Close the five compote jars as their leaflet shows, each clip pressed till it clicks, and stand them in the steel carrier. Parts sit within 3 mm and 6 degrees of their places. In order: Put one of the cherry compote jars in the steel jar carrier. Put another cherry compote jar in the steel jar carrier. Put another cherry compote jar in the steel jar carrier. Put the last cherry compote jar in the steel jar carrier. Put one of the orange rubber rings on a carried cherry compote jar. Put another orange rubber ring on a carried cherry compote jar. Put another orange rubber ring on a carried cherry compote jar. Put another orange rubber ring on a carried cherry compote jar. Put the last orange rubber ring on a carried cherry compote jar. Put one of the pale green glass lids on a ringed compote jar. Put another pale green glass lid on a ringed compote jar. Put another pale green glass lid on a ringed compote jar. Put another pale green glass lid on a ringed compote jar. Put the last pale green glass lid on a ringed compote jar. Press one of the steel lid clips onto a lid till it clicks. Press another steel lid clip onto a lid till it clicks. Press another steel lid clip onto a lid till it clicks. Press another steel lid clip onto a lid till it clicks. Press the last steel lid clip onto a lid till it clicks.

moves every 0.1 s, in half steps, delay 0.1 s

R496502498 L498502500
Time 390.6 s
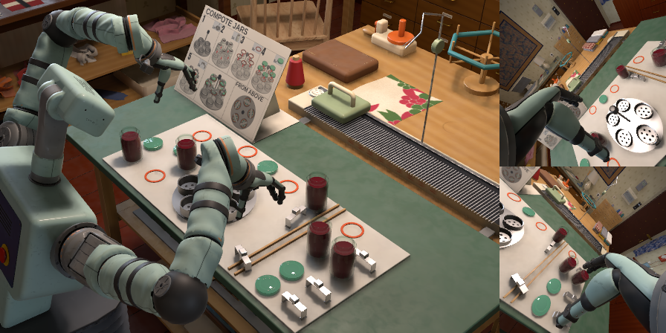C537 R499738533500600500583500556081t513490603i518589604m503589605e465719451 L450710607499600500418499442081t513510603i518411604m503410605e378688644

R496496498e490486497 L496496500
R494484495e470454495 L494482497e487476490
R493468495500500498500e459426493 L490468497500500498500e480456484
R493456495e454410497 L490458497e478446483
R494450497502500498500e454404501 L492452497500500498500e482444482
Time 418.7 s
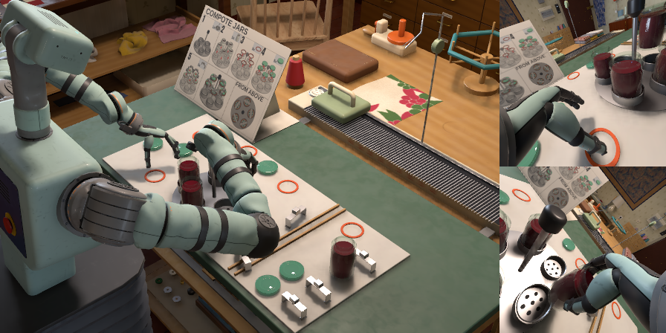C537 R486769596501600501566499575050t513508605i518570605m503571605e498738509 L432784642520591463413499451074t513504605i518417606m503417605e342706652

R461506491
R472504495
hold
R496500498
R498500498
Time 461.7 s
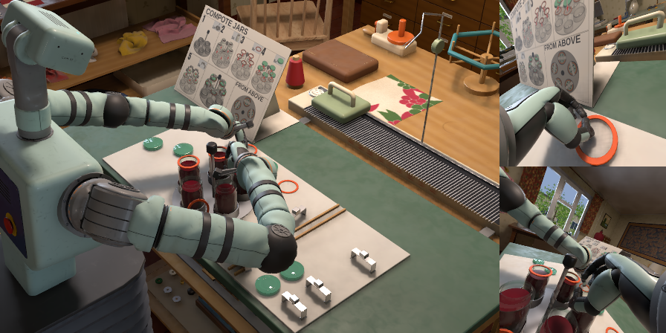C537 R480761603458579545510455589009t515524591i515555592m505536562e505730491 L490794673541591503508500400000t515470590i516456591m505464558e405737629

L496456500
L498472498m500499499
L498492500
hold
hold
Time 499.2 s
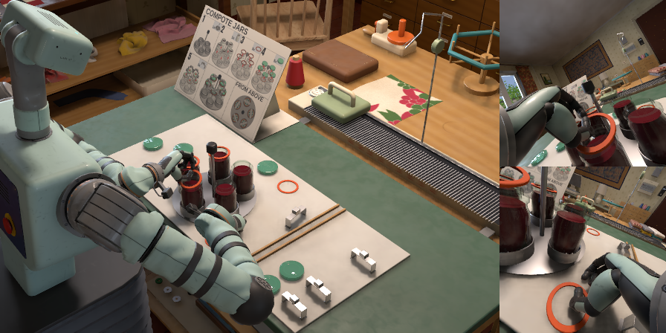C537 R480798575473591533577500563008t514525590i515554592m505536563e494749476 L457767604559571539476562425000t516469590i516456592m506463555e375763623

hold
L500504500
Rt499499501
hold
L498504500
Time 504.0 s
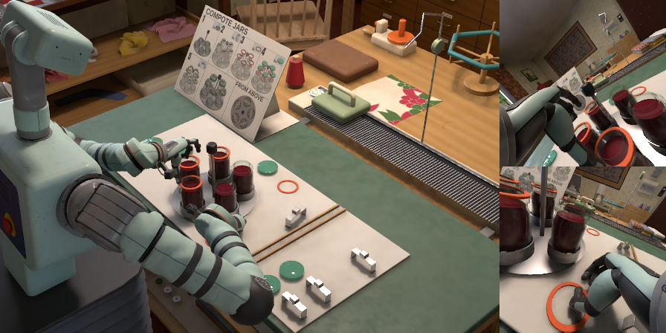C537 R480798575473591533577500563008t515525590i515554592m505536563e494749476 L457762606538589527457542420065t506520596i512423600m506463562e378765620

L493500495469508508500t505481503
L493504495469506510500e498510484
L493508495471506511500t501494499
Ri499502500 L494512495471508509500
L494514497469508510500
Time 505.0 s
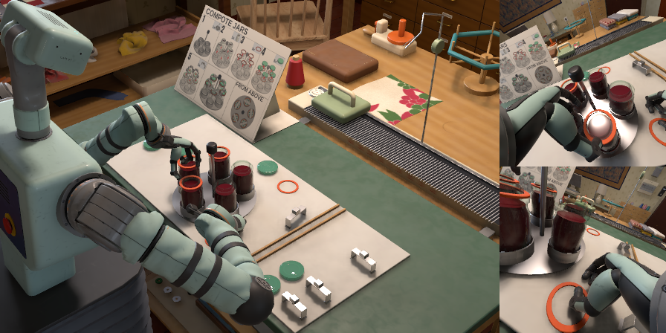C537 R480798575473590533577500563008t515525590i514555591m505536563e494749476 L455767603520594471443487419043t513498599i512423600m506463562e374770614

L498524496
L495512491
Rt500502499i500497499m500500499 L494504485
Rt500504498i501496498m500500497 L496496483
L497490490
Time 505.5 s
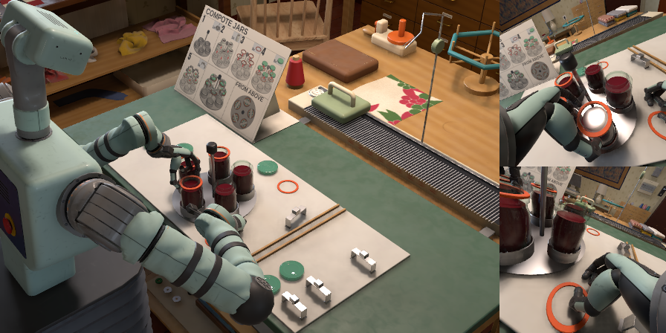C537 R480798575473591533577500563008t515525590i514555591m505536562e494749476 L454772601520594471443487419043t513498599i512423600m506463562e371771613

Rm500500497 L500490500
Rt500497502i500502502m500500502 L501488506
Rt499496502i499502502m500500502 L501480506
Rt499495503i499502502m500500503 L500474504e520494502
Rt499495502i499502501 L500480502
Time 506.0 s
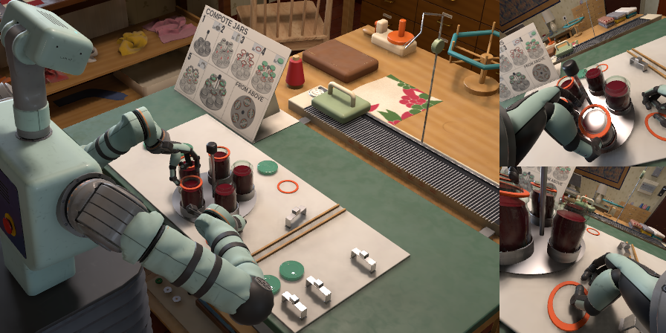C537 R480798575473591533577500563005t515527589i515553591m505536561e494749476 L454767601520594471443487419043t513498599i512423600m506463562e374771612

Rt499495502 L500488502
hold
Ri499502501 L498500498
hold
hold
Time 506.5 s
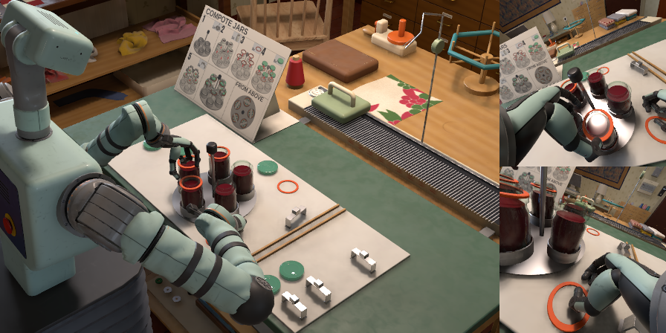C537 R480798575473591533577500563008t515524590i515554591m505536562e494749476 L454764602520594471443487419043t513498599i512423600m506463562e377770612

Rt499497501
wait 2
L500500500
hold
Rt499498501
L498502498
hold
Rt499499501 Li500499501m500500501
Lt500503502i501496503m499500510
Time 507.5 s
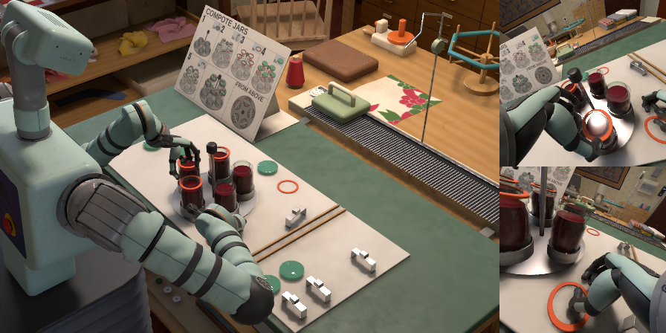C537 R480798575473591533577500563009t515524590i515554591m505536562e494749476 L454764601520594471443487419043t513498599i512423600m506463562e377770612

Lt501507504i503493505m498492527
Lt501509504i505491504m498468540
Lt501509502i504493501m499450532
Rt499499500 Lm500455516
Lt499503500
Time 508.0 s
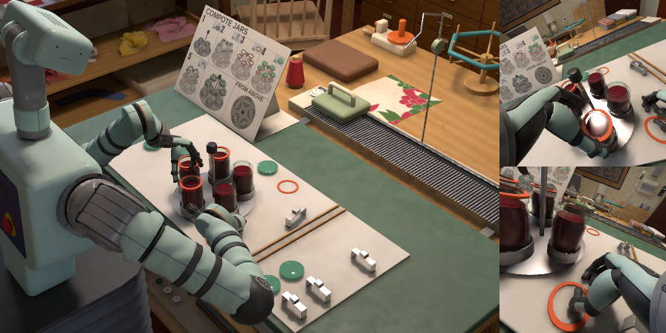C537 R480798575473591533577500563009t515524590i515554591m505536562e494749476 L454764601520594471443487419077t514509604i517412604m503428605e377770612

Lm500490499
Rt499500500
L497494506t500494501i500507501m500505500
R498508498t499500499 L494482517502502502500m500505500
L492482537506506503500t500494501m500505500
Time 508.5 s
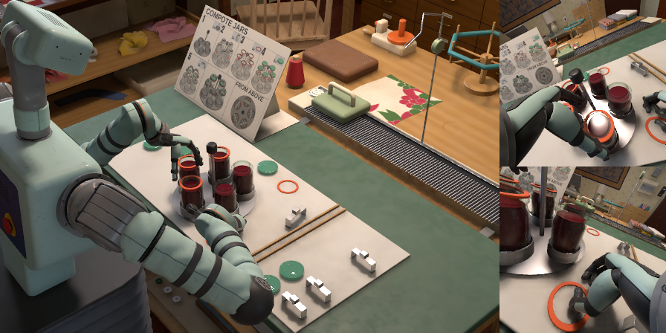C537 R480798575473590533577500563009t515524590i515554591m505536562e494749476 L454762603520594471443487419081t513508604i517415605m504414605e377770612

Rt499500499i500501502 L491492561507508505500t500495501i500503501m500501500
Rt499500500 L490502583509508507500t500498500i501500500m500502500
Rt500500501 L489512595511510507500m500502500
L487514597513512506500
Rt501500501 L483514595513512506500
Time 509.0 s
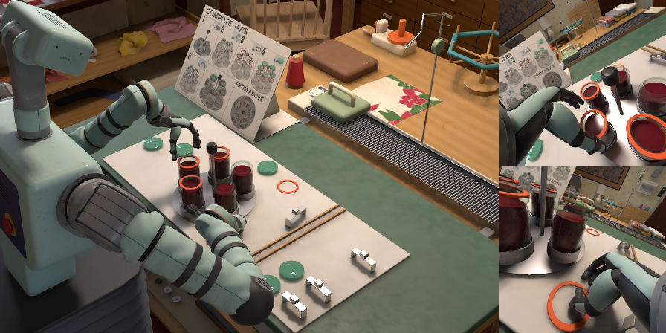C537 R480798575473591533577500563008t514525589i515554591m505536562e494749476 L452762623512597478437490423072t513503604i518418605m504418605e373765622

Rt501500502i499501502 L482516590513510506500
Rt501500501 L484520587513510506500
Rt501500501 L484524587513510506500
L484528591513510506500
R498504498i499502502 L484538587513510506500
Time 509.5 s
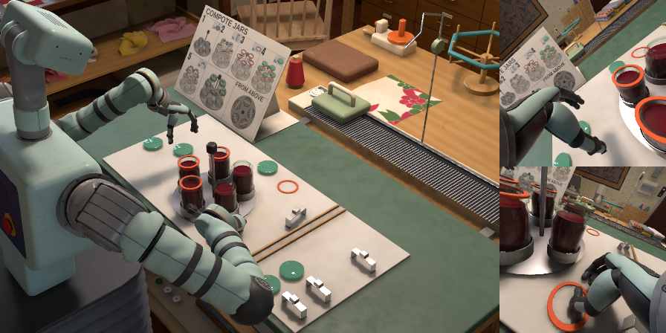C537 R480798575473591533577500563008t515525590i515554592m505536562e494749476 L447767649505599489429495430073t513503604i518418605m504418605e363759630

R498496498 L487550579513508506500
R498486498 L491554563512508503500
R500476500t499500500i499500500 L498550538510506503500
R498466500i500499498 L500540518508504501500
R498456498 L499530506506504501500
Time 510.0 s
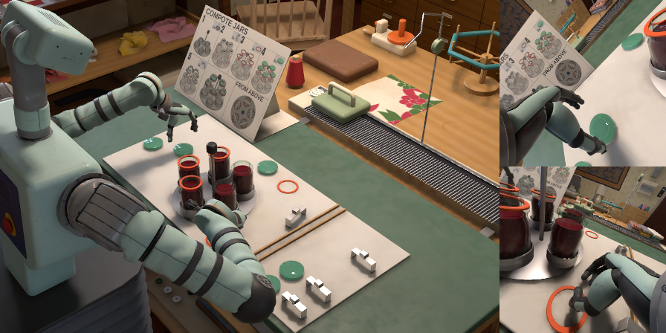C537 R480794575473591533578500563009t515525591i514556593m505536562e495748476 L445780666499600498424498435073t513503604i518418605m504418605e359758633

R496462498 L498518500
R498482500
hold
L500502498
hold
hold
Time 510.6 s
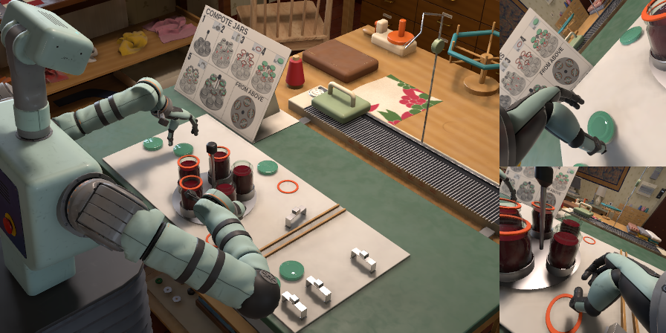C537 R480787575473591533577500563008t514525591i514555592m505536562e497745476 L445783667499600500423499436073t513503604i518418605m504418605e358758632

hold
R498502498
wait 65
R498522500t500499500
R498542500t501500500
R498542500t501500500e492514501
R500534498t500501500
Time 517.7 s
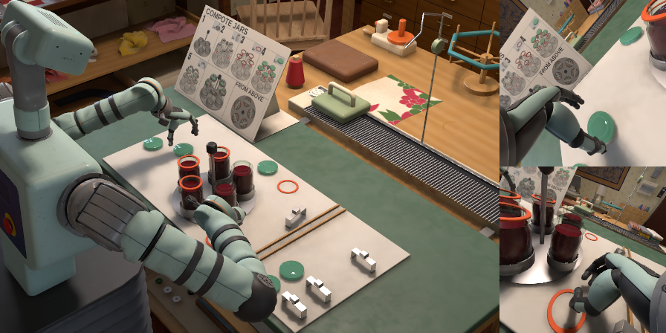C537 R480793575473591533577500563009t515524591i514555592m505536562e496747476 L445783667499600500423499436073t513503604i518418605m504418605e358758632

R500526498t499500500
R500520498
R498510498
R498504498
Ri500499500
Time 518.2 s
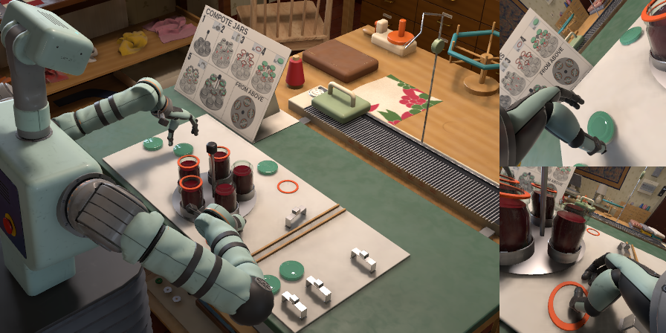C537 R480798575473591533577500563008t514525590i515554592m505536562e494749476 L445783667499600500423499436073t513503604i518418605m504418605e358759632

Rt500499500
Rt500502500i500497500
R500506498t500504500i500495500
hold
R500508500i501495500
Ri501495500
hold
Rt499497501i500496501
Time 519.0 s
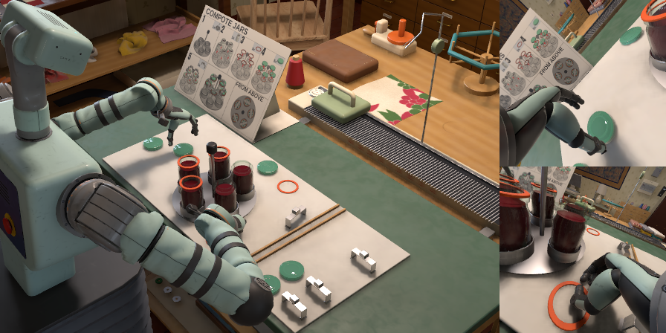C537 R480798575473591533577500563001t515528590i516548591m505536562e494749476 L445783667499600500423499436073t513503604i518418605m504418605e358759632

Ri500496500
R498506498t500500501i499500500
Rt500503499i500498498m500500499
Rt500506499i501496498m500500497
Rt500506498i501495498
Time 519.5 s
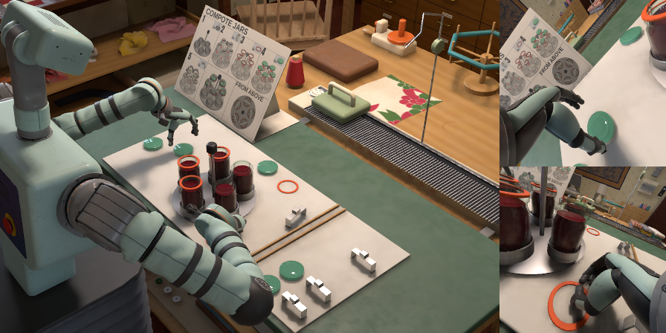C537 R480798575473591533577500563000t515529589i516544591m505536562e494749476 L445783667499600500423499436073t513503604i518418605m504418605e358759632

Rm500500497
Rt500506498i501495498m500500497
hold
R500504500m500500497
R500498500
R500490500
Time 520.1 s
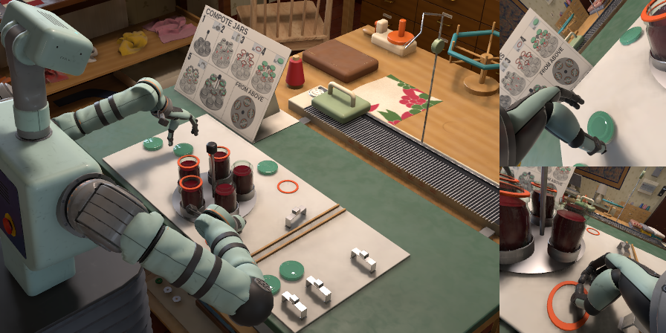C537 R480798575473591533577500563000t516530590i517543591m505537557e494749476 L445783667499600500423499436073t513503604i518418605m504418605e358759632

R500478500m500500498
R500470498t499503499i499497499
R498460498m500501499
R498458498m500501500
R498476498m500500501
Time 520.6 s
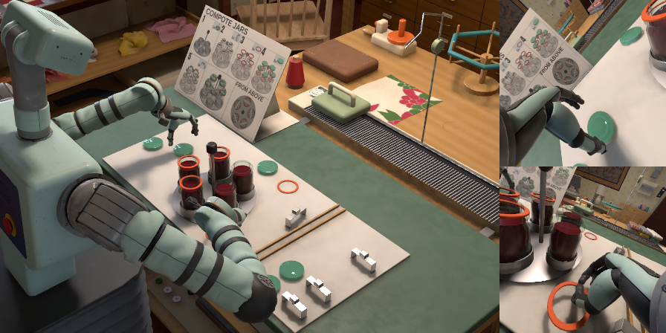C537 R480791575473590533578500563000t515530590i516543592m505537554e496747475 L445783667499600500423499436073t513503604i518418605m504418605e358759632

R498492500
hold
hold
R498486498504500496500e504490498
R500468500509500491500
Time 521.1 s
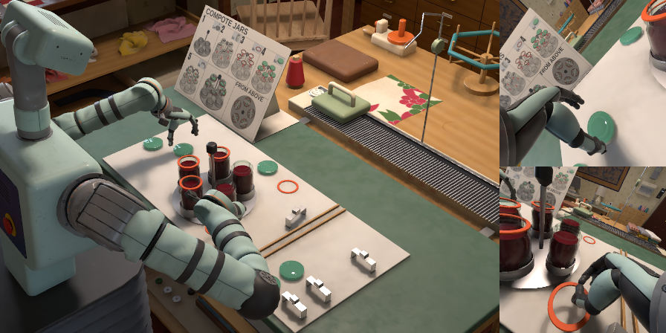C537 R480788575473591533577500563000t515530590i516543592m505537555e497745476 L445783667499600500423499436073t513503604i518418605m504418605e358759632

R499450506514500485500
R500438516518500480500
R503436530521500478500i501497498m500500501
R503440543523500476500t501504498
R502450555523500474500t501505498i501496497m500501500e497512544
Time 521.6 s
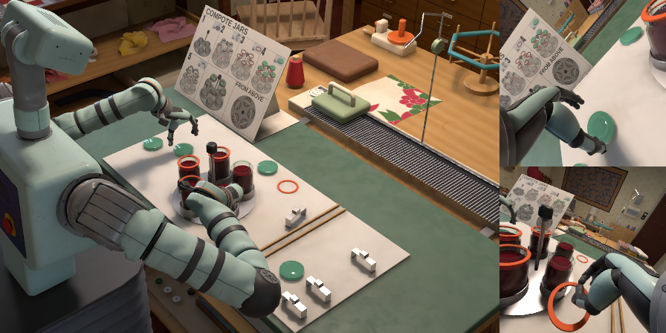C537 R481773579486588545576480562000t515530590i516543592m505537555e498744477 L445783667499600500423499436073t513503604i518418605m504418605e358758632

R503460563523500476500i501495497m500501498e496512552
R502474557520500480500t501506497
R501484544516498486500i501494496m500500498
R501492530511498491500
R500496518507500495500
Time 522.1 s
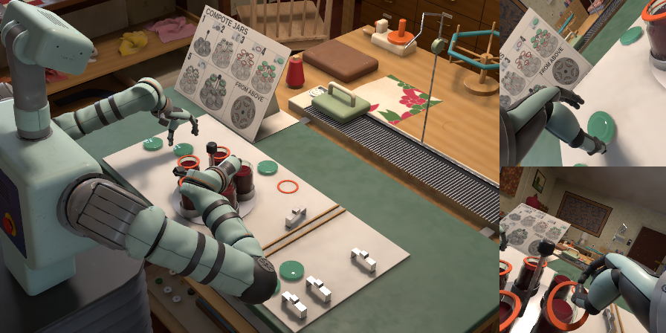C537 R482763595503579561569455556000t515530591i517543592m505538554e496748488 L445783667499600500423499436073t513503604i518418605m504418605e358759632

Rt500504498i499496498
R498500500502500498500i499497498m500500501
Rm500500502
hold
Rm500500502
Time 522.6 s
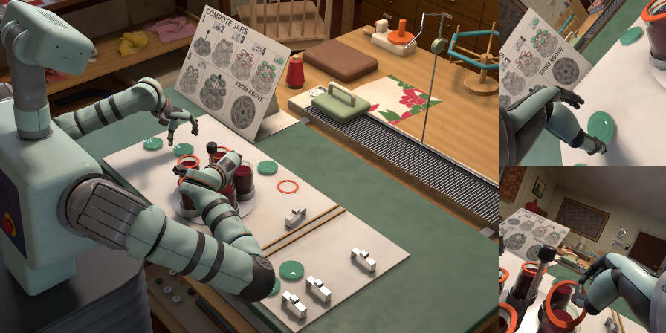C537 R483762598505577563568451555000t515530591i516543592m505537554e495749490 L445783667499600500423499436073t513503604i518418605m504418605e358758632

R500502500
hold
hold
R500514496500500502500
R501526494
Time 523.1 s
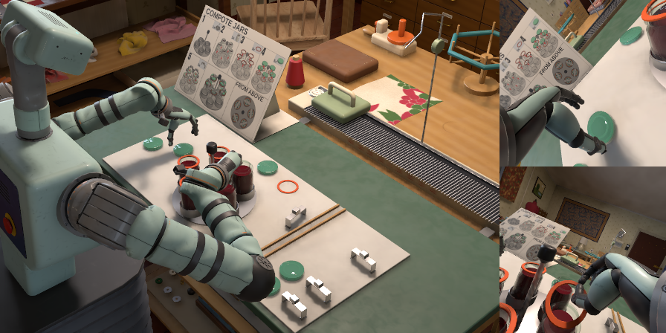C537 R483763598505577563568451555000t515530591i516543592m506537556e495749490 L445783667499600500423499436073t513503604i518418605m504418605e358758632

R501524494
R500518498
R502510502
R504504504500500502500
R506504505498500504500e509486507
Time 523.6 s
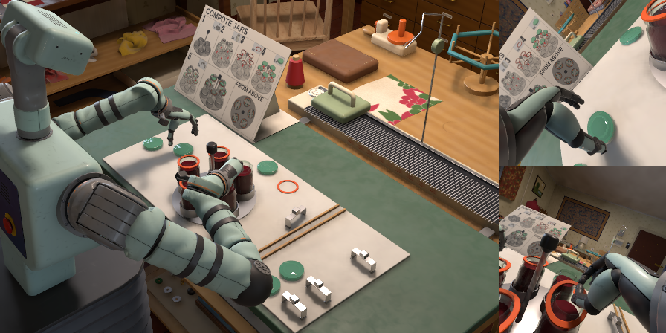C537 R483767598504577563568452555000t515530590i516543592m506537556e494751489 L445783667499600500423499436073t513503604i518418605m504418605e358758632

R506504505495500506500e511484509
R504504502
hold
hold
R500498500t501503499i501497499
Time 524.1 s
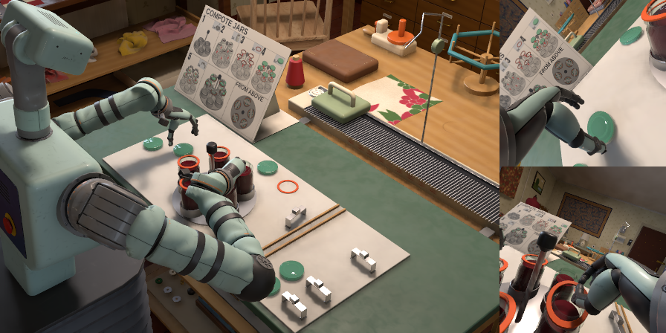C537 R485768599502579562570455556000t515530590i516543592m506537556e495749490 L445783667499600500423499436073t513503604i518418605m504418605e358758632

R500496500t500501500i500499500
Rt500499500i500501500
Rt500499500
Rt500498500i500503500
R498502498t500497500i499503500
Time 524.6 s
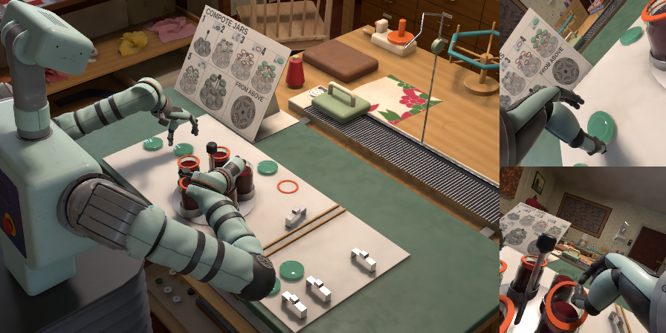C537 R485767599502579562570455556000t515529591i516544592m505537556e496748490 L445783667499600500423499436073t513503604i518418605m504418605e358758632

Rt500494500i499508500m500500501
Ri499509500m500499503
Rt500498500m500499504
R498500498m500500505
R500492498t499495500i499507500
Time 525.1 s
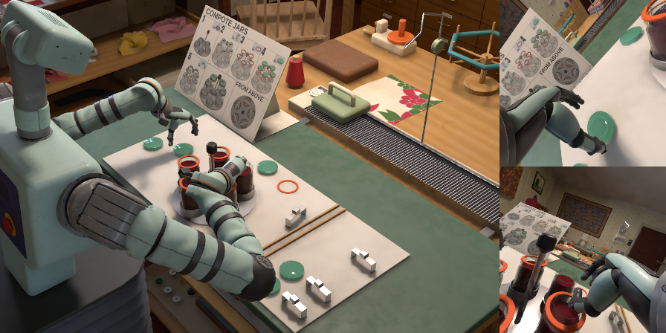C537 R485767599502579562570455556009t515523591i515554592m505536559e495748490 L445783667499600500423499436073t513503604i518418605m504418605e358758632

R500484498498500500500t498490500i498511499
R496480498495504506500t498486502i498516501
R494480497491508509500t499486507i499517508
R491484495489510511500t499485511i499516513
R487490492489510511500t500488510
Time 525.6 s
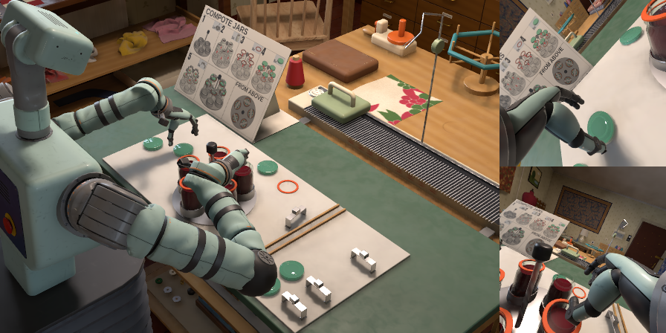C537 R484763598500582558574461555034t513509595i513573597m505537562e496747492 L445783667499600500423499436073t513503604i518418605m504418605e358758632

R485496490491510511500
R483500490491510511500
R485504490489512511500t500499501e492508521
R485508492489512511500t500499501e492508521
R489512493489510511500t500499500
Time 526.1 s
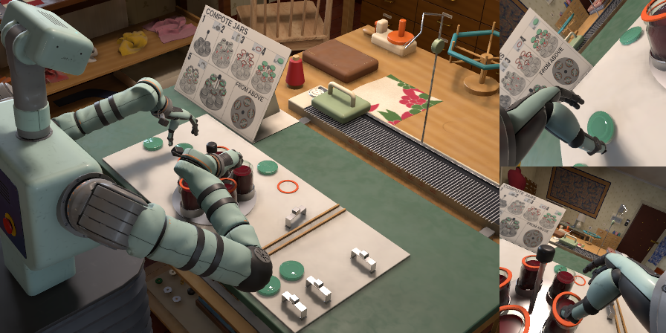C537 R480762596496587550583475550047t513499604i512580605m505537562e494749497 L445783667499600500423499436073t513503604i518418605m504418605e358759632

R493520495491510511500i500501500
R496532498493506505500
R498542502498502502500
R500536502
R500526500
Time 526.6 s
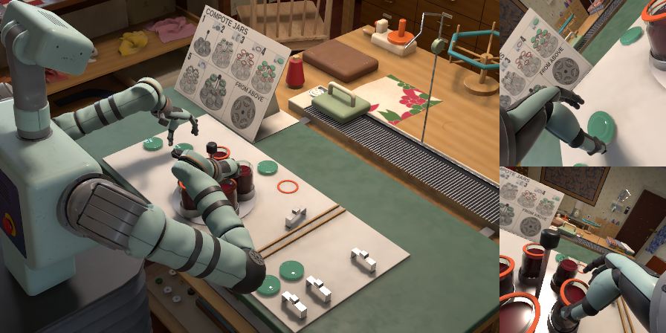C537 R478770595493589545587483546048t513498604i512581605m505537562e491753499 L445783667499600500423499436073t513503604i518418605m504418605e358759632

R504512500
R508500503
R509492505
R508490503
R500490498
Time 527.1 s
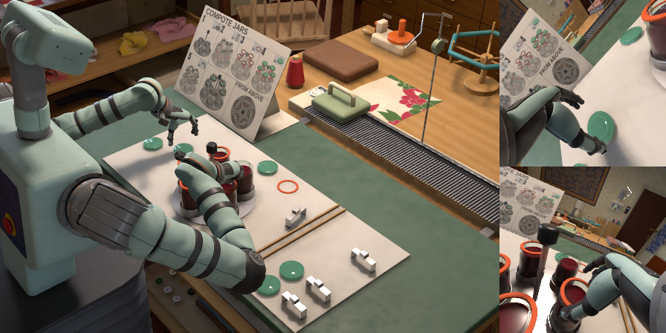C537 R480771596494589545587483546049t513498604i512581605m505537562e491753499 L445783667499600500423499436073t513503604i518418605m504418605e358759632

R493486493e506492503
R491476493
R494468495
R496476500
R498488500
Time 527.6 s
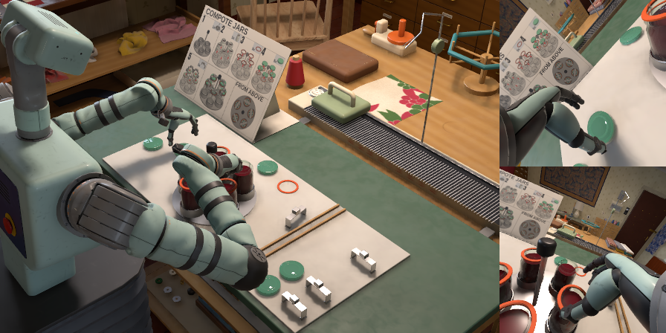C537 R479765596494589545587483546049t513498604i512581605m505537562e492751500 L445783667499600500423499436073t513503604i518418605m504418605e358759632

hold
R500500498
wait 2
R509494505500502500500t500501499i501497497
R524488515498504502500t500506494i501491490
R543496527498506504500t500512487i501488487
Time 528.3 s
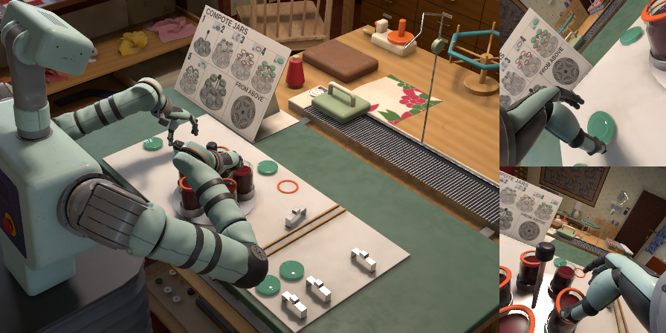C537 R480763596494589545587483546048t513498603i512580604m505537562e492751501 L445783667499600500423499436073t513503604i518418605m504418605e358759632

R560508537497508506500t500511488i500490490e512476521
R570522542497510506500t500510492i500490495e509476523
R575532545497512506500t501509497i501491499e505480527
R577536547499512506500t501513499i501489500e500482532
R577536547499510506500i501495500
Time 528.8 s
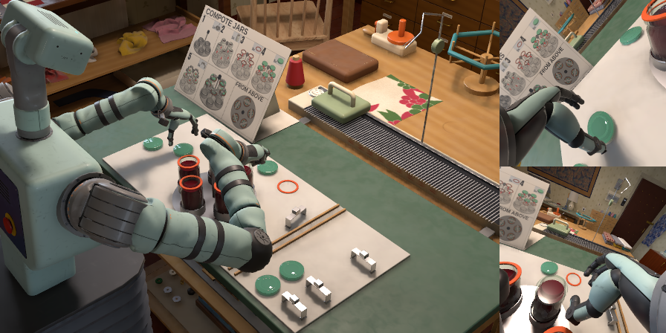C537 R497766607492590542591490539024t513513591i513563592m505537562e494745508 L445783667499600500423499436073t513503604i518418605m504418605e358758632

R573536545499510506500i501495500
R572538542499512506500t500504500
R569542544499512506500t500496499i501494498
R563544544499510506500t500496500i500499500
R550544534500510504500t501501500
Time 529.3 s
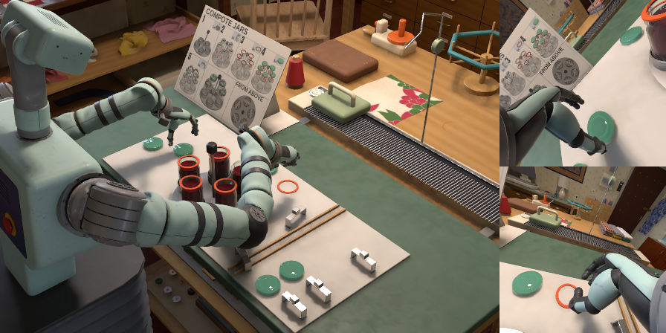C537 R517777620490591541595497530009t514524590i515554591m505537562e492740521 L445783667499600500423499436073t513503604i518418605m504418605e358758632

R536540522500508502500t500504499i500496499m500500499
R521530510500504500500t500501500i499500500m500500501
R510520501500504500500t500501500i500499500
Ri500502501
R500502498
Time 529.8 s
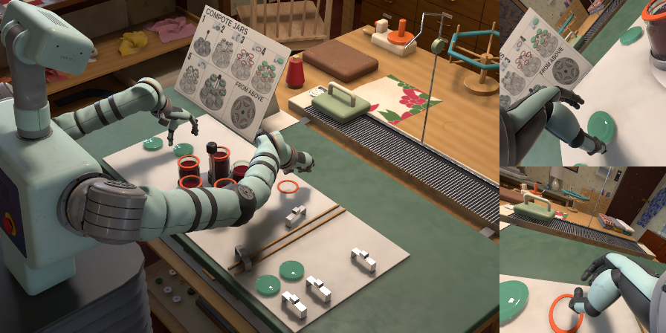C537 R526786625489591541597501524009t514523590i515553591m506537562e486737532 L445783667499600500423499436073t513503604i518418605m504418605e358758632

hold
hold
hold
R500524500
R500544500
R500542498
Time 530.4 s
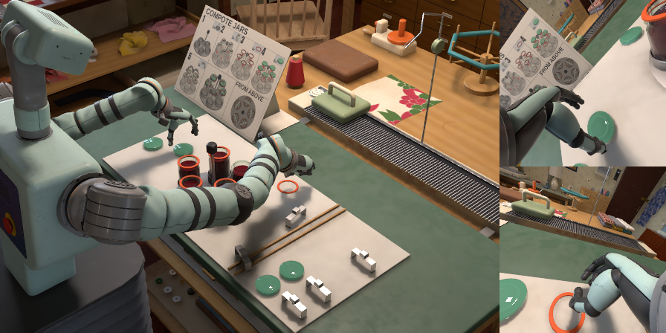C537 R526790626490591541597501524008t515524590i515554592m506537563e485737533 L445783667499600500423499436073t513503604i518418605m504418605e358758632

R500534496
R500528496
R500524496
R500514496
hold
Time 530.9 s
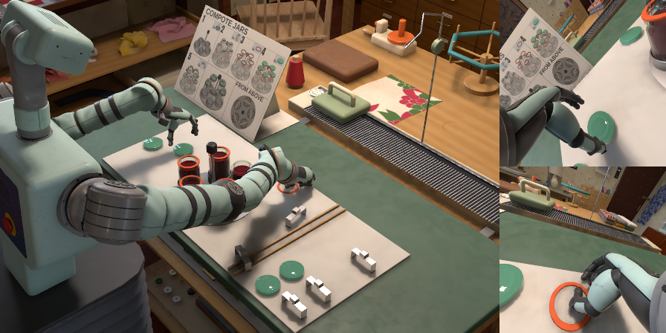C537 R527798625490591541597500524008t515524590i515554592m506537563e480738537 L445783667499600500423499436073t513503604i518418605m504418605e358758632

hold
R498504498t500505500i500495500
R498506498
Ri500495500
Ri501495500
Ri501495500
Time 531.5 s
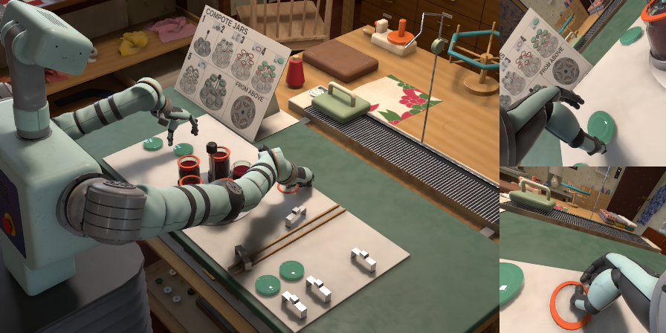C537 R527798625490591541597500524002t515529590i515549591m506537563e480738537 L445783667499600500423499436073t513503604i518418605m504418605e358758632

Rt499502500
Rt499503500i500496500
Rt499503501
Rt500499500i500499500
Rt500501499i500498499m500500499
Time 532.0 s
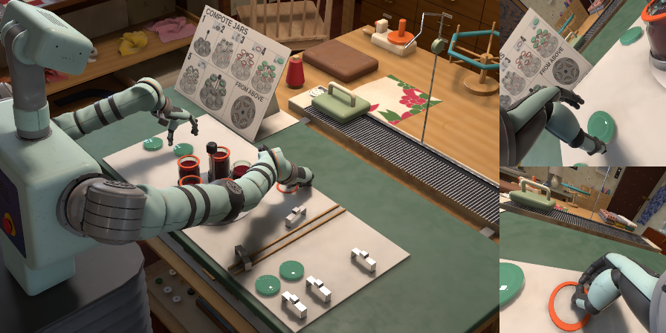C537 R526798625490591541597500524000t515530590i516544592m506537563e480738537 L445783667499600500423499436073t513503604i518418605m504418605e358758632

Rt500503498i501496497m500500497
Rt500506498i501495497
R500496496m500500497
R500488498m500500497
R500478498t500505498
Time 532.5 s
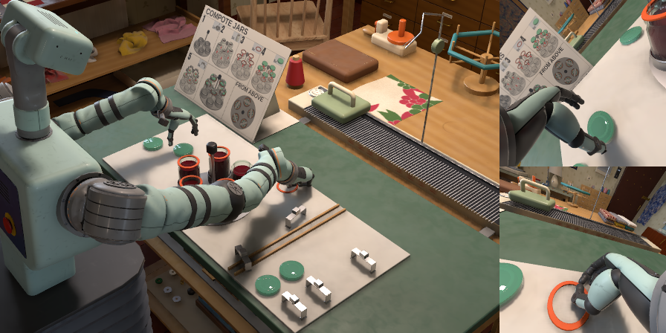C537 R527798625490591541597500524000t515530590i516544591m506537559e480738537 L445783667499600500423499436073t513503604i518418605m504418605e358758632

R500472498t500503498i501497498m500500497
R500462496t500502499i501497499e524490483
R496458496m500500498
R496474498t500503499
R498492498
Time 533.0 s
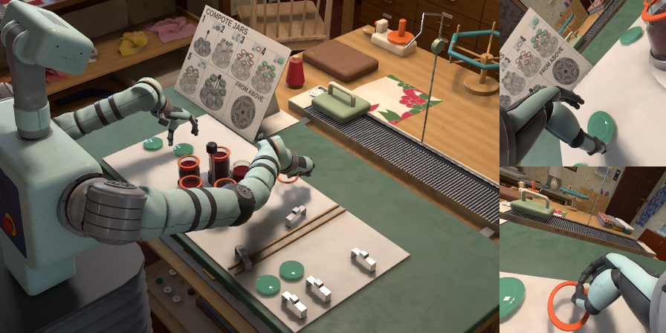C537 R527788625490591541597500523000t515530590i517543592m506537556e485737532 L445783667499600500423499436073t513503604i518418605m504418605e358759632

hold
hold
R498486498502494496500m500500501
R498466498503488492500
R494450495505482489500
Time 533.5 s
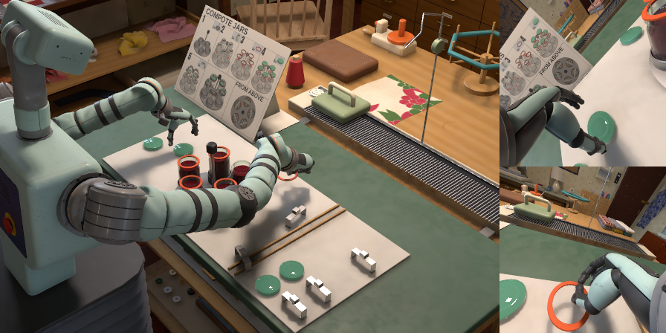C537 R526786625490591541596498527000t515530591i517543592m506537556e487737531 L445783667499600500423499436073t513503604i518418605m504418605e358759632

R489438495506478485500
R479434494508474483500t500503498
R467434492510472483500t500504498i500497498m500500499e531490455
R453442489512472483500t500505497i500496497m500500498e527494455
R443454487512470483500e521502456
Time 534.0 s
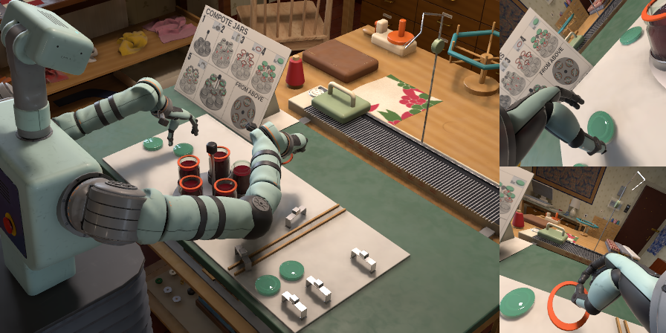C537 R521768624495589546586481547000t515530590i516544592m506537556e495735520 L445783667499600500423499436073t513503604i518418605m504418605e358758632

R433470486512470483500t501506497i501495497m500500498e515510459
R425480485514472485500e508514463
R421492483514472485500m500501498
R424500481516470488500
R437508485513474491500
